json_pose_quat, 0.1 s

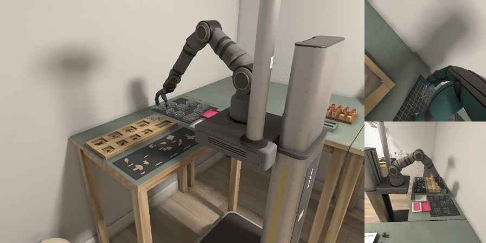R 601 -31 51, 1 -3 -100, 100 -2 1, 64, tips 12 1 104, 17 78 105, 3 77 105. Base. Camera -387 836 584, 62 -65 -44, -73 -69 -2
{"arm": {"position": [0.601, -0.031, 0.051], "rotation": [0.015, 0.715, 0.699, -0.009], "gripper": 0.064, "thumb": [0.012, 0.001, 0.104], "index": [0.017, 0.078, 0.105], "middle": [0.003, 0.077, 0.105]}, "base": [0.000, 0.000, 0.000]}

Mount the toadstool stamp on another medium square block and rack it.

{"arm": {"position": [0.633, -0.106, 0.053], "rotation": [0.012, 0.720, 0.694, 0.000], "gripper": 0.065, "thumb": [0.012, 0.000, 0.104], "middle": [0.003, 0.078, 0.105]}}
